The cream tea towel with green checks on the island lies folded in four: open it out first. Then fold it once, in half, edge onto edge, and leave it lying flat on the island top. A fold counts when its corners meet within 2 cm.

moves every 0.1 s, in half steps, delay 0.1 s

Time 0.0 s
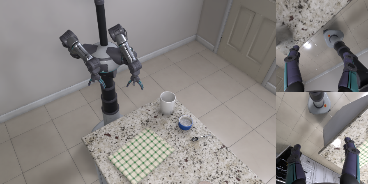C546 R445760512500600500598500481083t500450596i508549597m492549597e406700549 L504770520500600500402500519083t500550596i508451597m492451597e477692555

hold
L498510477494494498500
L496526440488482497500
L496538414482476495500
L496540407480474494500
L495540409480474494500
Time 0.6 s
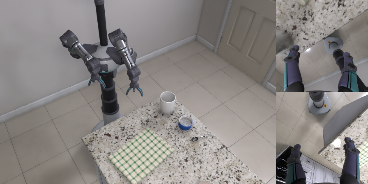C546 R445760512500600500598500481083t500450596i508549597m492549597e406700549 L503776506503599491400504506083t500550596i508451597m492451597e478695546

L494540410480474494500
L494540410480474494500
L497540410480474494500
L497540410480474494500
L494540410480474494500e487562451
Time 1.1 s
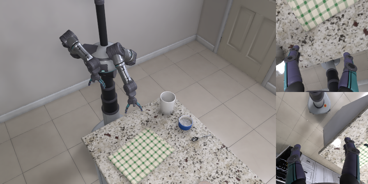C546 R445760512500600500598500481083t500450596i508549597m492549597e407700549 L503787482513596475402508480083t500550596i508451597m492451597e476706529

L494540410480474494500
L497538410478474493500
L495538409478474493500
L494540407480474494500e494594465
L494542410480474494500e507604467
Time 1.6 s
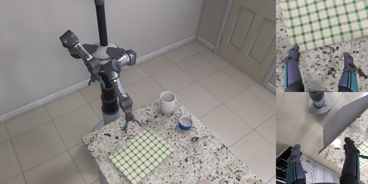C546 R445760512500600500598500481083t500450596i508549597m492549597e406700549 L501797457526589463411508456083t500550596i508451597m492451597e471727517

L496542414479476496500e520612473
L494548439485484497500
L495550471492492497500
L497544491
L498532499
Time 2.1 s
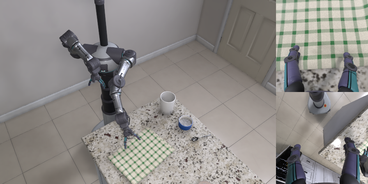C546 R445760512500600500598500481083t500450596i508549597m492549597e407700549 L501810441536583457419505442083t500550596i508451597m492451597e476753511

L493518510506498506500
L481506526514496512500
L470502538518496516500
L467502543520496518500
L468502546521496516500
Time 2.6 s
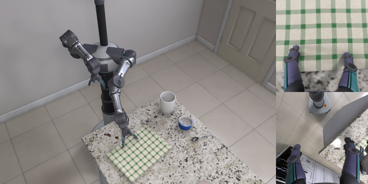C546 R445760512500600500598500481083t500450596i508549597m492549597e407700549 L496813447529589466420503440083t500551596i508451597m492450597e475753511

L469500544519498515500
L469500544518498516500
L469502544516498515500
L469502544517500514500e496464507
L469502544517502514500t500499501e499466504
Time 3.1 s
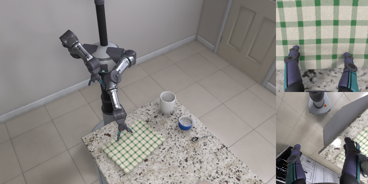C546 R445760512500600500598500481083t500450596i508549597m492549597e407700549 L488813458517597481421502438083t500551596i508451597m492450597e470745513

L469502544515502514500t500498501e501468503
L467502543515502514500e500468507
L475494534512502510500e503470507
L488482518e505474503
L497458505e507462507
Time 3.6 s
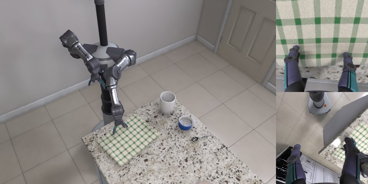C546 R445760512500600500598500481083t500450596i508549597m492549597e406700549 L481812468506600493420501440083t500549596i508451597m492450597e470736514

L496428502t500501499e510444514
L498434503e507452514
L499468502e503478507
hold
L500500500
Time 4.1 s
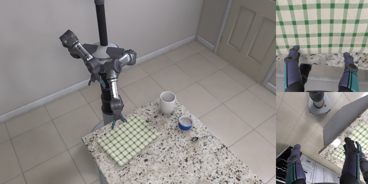C546 R445760512500600500598500481083t500450596i508549597m492549597e406700549 L480801469506600493420501440083t500550596i508451597m492450597e472726517

hold
Re487508491
Re470522476
Re461532465
Re460538462
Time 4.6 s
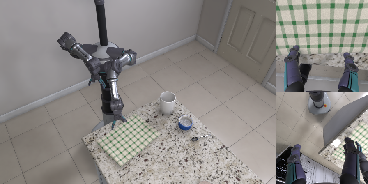C546 R445760512500600500598500482083t500450596i508549597m492549597e404702547 L480801469506600493420501440083t500550596i508451597m492450597e472726517

Re466542461
Re470548461
Re476554463
R506504499494496498500t500503500i500497500m500497500e484546470 L508498498t500496500i500503500m500503500
R518512495483488496500t500506500i500494500m500494500 L527492496500498500500t500492500i500507500m500507500
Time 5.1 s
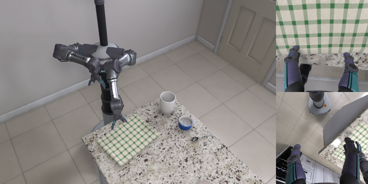C546 R445760512500600500598500482083t500450596i508549597m492549597e395714536 L480801469506600493420501440083t500550596i508451597m492451597e472726517

R529520493476480494500t500509500i500491500m500491500 L540490493498496499500t500490500i500510500m500510500
R533522493471478493500t500511500i500490500m500490500 L544490491t500489500i500510500m500510500
R532522492469478492500t500510500i500489500m500489500 L542488491498498499500t500491500i500510500m500511500
R530522491472478491500t500508500i500489500m500489500e506508494 L543488492498496499500t500492500i500510500m500510500
R530524491472478491500t500505500i500489500m500489500 L544490491498496499500i500504500m500504500
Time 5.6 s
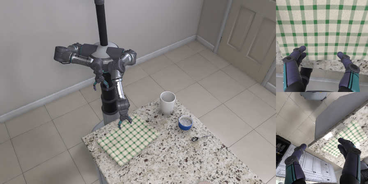C546 R453765510508597476600492501060t500464596i508535597m492535597e396717534 L491798466507599492422501438060t500536596i508465597m492465597e477725515

R533524490472478491500t500505500i500496500m500496500 L544490491t500495500i500504500m500504500
R533522490471478493500t500505500i500496500m500496500 L543488492498496499500t500498501i500506500m500506500
R530522491469478492500t500507500i500497500m500497500 L543488492t500505500i500501500m500501500
R529522493469478492500t500505500i500492499m500492499 L543490492497496501500t500502500i500501500m500501500
R529522493472478491500t500497500i500499500m500499500 L542492491t500498500
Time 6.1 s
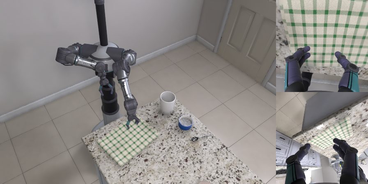C546 R461771507522586455596488524044t500472597i508527597m492527597e398718533 L503795464508599491424500435051t500534596i508471597m492471597e484724514

R527522491472480491500t500499500i500500499m500500499e509518489 L540492490498498499500t500486499i500510499m500510499
R525520490471480493500t500503499i500499500m500499500e508522488 L539494492498496499500t500498500i500500499m500500499
R524518492471478493500t500503499i500501500m500501500 L536498492t500500499i500498500m500498500
R523518494472478491500 L533500493498498499500t500504500
R527520491471478490500 L538508494498496499500
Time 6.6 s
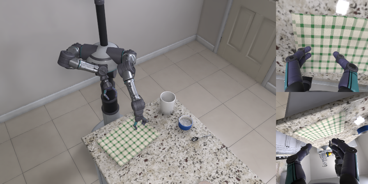C546 R469777504539570440588490546040t500474596i508524597m492524597e401723531 L513794462508599490425499433046t500529596i508472597m492472597e491725512

R538528486469478492500 L550524490
R543532485471478493500e516562479 L558540488498496499500
R540528486471478493500 L554554490
R525520490476482494500 L538548494498498499500
R512508496 L517524497
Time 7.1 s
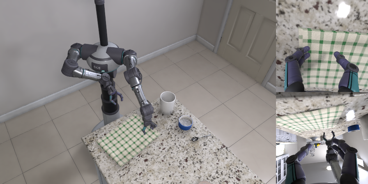C546 R479784501556550434577499564041t500474596i508525597m492525597e405736526 L526804459509599489427499431048t500530596i508471597m492471597e500735509

R503502499497498498500 L503506499
hold
hold
hold
Lt500496500i500494500m500494500
Lt500483500i500491500m500489501
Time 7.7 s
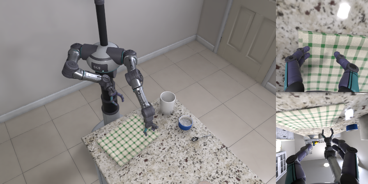C546 R479785500558547434575500566041t500474596i508525597m492525597e405739526 L527805459509599489428499431048t500530596i508471597m492471597e502738509

Lt500479500
Lm500491500
Lm500491499
Lm500491499
Lm500492499
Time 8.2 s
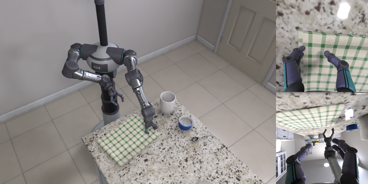C546 R479784500558547433575500566041t500474596i508525597m492525597e405739526 L527805459509599489428499431039t500509596i508462597m492456597e502738509

Lm500495499
hold
hold
L513524494
L524546489
L520544494
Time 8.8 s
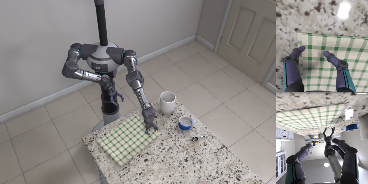C546 R479784500558547433575500566041t500474596i508525597m492525597e405739526 L529809458509599489428499431042t500508596i508462597m492449596e503741509

L508526498
R499498502 L500510500
hold
L502506501
hold
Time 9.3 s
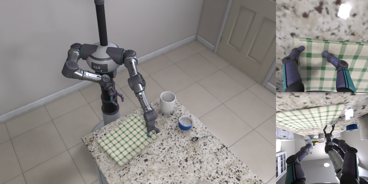C546 R479784500558547433575500566041t500474596i508525597m492525597e405738526 L530813457509599488428499431041t500507595i508461597m492449596e506748509

Li500506500
Li500519500
Li500522501
Li500521501
Li500520500
Li500520499
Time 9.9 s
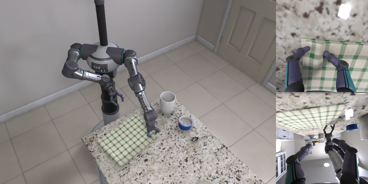C546 R479784500558547433575500566041t500474596i508525597m492525597e405738526 L531813457510599488428499431037t500509596i508472598m492449596e506748509

Li500521498
Li500520497
hold
hold
hold
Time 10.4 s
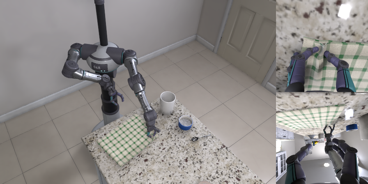C546 R479784500558547433575500566041t500474596i508525597m492525597e405738526 L531813457510599488428499431028t500509596i508491597m492449596e506748509

hold
hold
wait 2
L501502503t500498501i500501501m500505501
L501500503t500496501i500503501m500507501
L501496503t500496500
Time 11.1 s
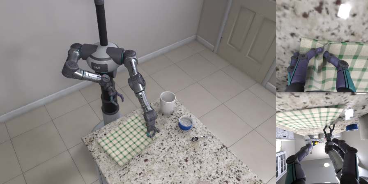C546 R479784500558547433575500566041t500474596i508525597m492525597e405738526 L530813457509599488428499431024t500508596i508496596m492450596e506748509

L501494503t500494500i500505500m500504500
L502488501t500494499i500506499m500504499
L499482502t500493499m500504500
L490470508t500493499m500504500
L480458513t500497498i500504498m500505500
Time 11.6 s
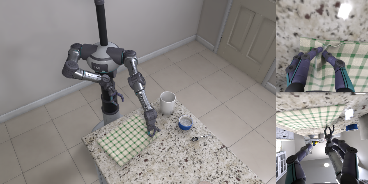C546 R479784500558547434575500566041t500474596i508525597m492525597e405738526 L531811457509599489428499431017t500505598i508496599m492459597e506745509

L475454517i500505498
L474454519m500504500
L471458522m500505500
L465464528t500497499m500505500
L453470536503502502500m500505500
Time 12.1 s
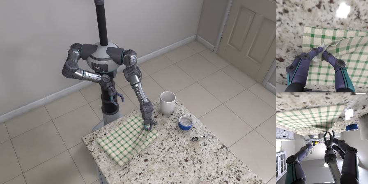C546 R479784500558547433575500566041t500474596i508525597m492525597e405738526 L524799462509599488428499431014t500506597i508496598m492465597e499730510

L443476544507502507500m500505500
L438482548509502508500m500505500
L435488548508504505500m500505500
L433490547508504505500m500505500
L433490547508502505500m500505500
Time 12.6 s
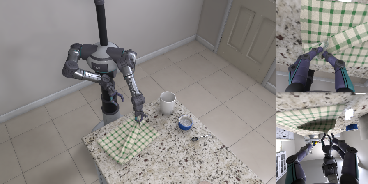C546 R479784500558547434575500566041t500474596i508525597m492525597e405738526 L509794473505600494426499432010t500506597i508496599m492472597e489717516

L435490548508502505500m500505500
L440492544508502505500m500505500
L463496528m500505500
L486498510m500505500
Lm500505500
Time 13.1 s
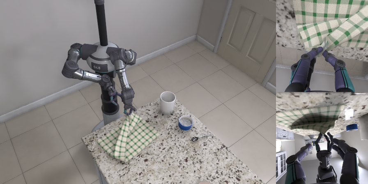C546 R479784500558547433575500566041t500474596i508525597m492525597e405738526 L494792484501600500425501434007t500506597i508496599m492479597e480711523

Lm500505500
Lm500505500
Lm500505500
Lm500505500
Lm500505500
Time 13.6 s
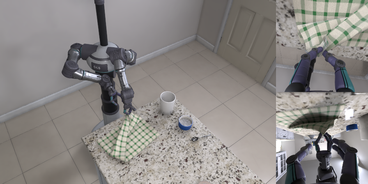C546 R479784500558547433575500566041t500474596i508525597m492525597e405738526 L493792484500600500425500434004t500506597i508496599m492486597e480711523

Lt500497499m500506500
Lm500506499
Lm500506499
Lm500506499
hold
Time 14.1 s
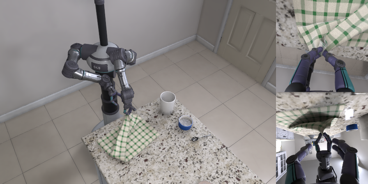C546 R479784500558547433575500566041t500474596i508525597m492525597e405738526 L493792484500600500425500434001t500506598i508496599m492492597e480711523

Lm500506500
hold
Lm500507499
Lm500508499
Lt500492497i500507497m500505498
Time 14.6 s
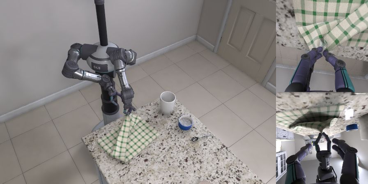C546 R479784500558547433575500566041t500474596i508525597m492525597e405738526 L493792484500600500425500434000t500507598i508496599m492496598e480711523

Lt500487494i500511495m500508496
Lt500483491i500514493m500511493
Lm500511494
hold
R501502498t500501500i500499500m500499500
R515516484t500503500i500498500m500498500
R533534464t500514497i500489498m500489498
R541544455t500502500i500498500m500498500
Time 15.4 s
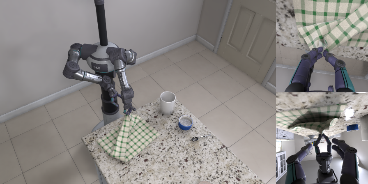C546 R482787498558547433575500566038t500475596i508524597m492524597e407740525 L493792484500600500425500434000t500506598i508497598m492496598e480711523

R540542454t500509499i500492499m500492499
R534532463t500495502i500503501m500503501
R526524471t500496501e530534505
R524520475e520538506
R521516475e517538506
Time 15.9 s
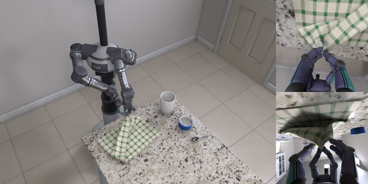C546 R491796487558547434575500566031t500478596i508521597m492521597e417750526 L494792484500600500425500434000t500506598i508497598m492496598e480711523

R513510484
hold
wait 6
Rt500503500i500497500m500497500
Rt500505500i500495500m500495500
Rt500505500i500495500m500495500
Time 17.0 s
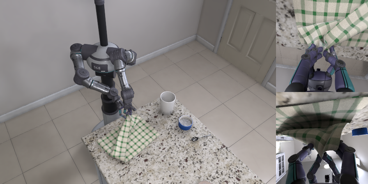C546 R493798485558547433575500566032t500478596i508521597m492521597e419755527 L493792484500600500425500434000t500506598i508497598m492496598e480711523

Rt500505500i500495500m500495500
Rt500505500i500495500m500495500
Rt500505500i500495500m500495500
Rt500505500i500494500m500494500
Rt500505500i500494500m500494500
